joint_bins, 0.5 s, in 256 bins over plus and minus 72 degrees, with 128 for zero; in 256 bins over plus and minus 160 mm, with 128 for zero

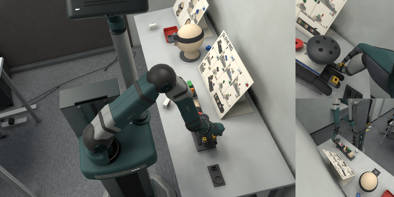R joints -97 48 119 -24 10, -22 500 116, -11 -1 -99, 2 100 -1, 3, tips 15 33 124, 16 57 125, 7 45 63. Torso joints 758. Base. Camera 687 193 1383, -63 2 -78, 19 97 -13

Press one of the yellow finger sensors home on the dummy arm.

128 129 127 127 128 0 128 128 128 128 128 128 128 128 128 128 128 128 128
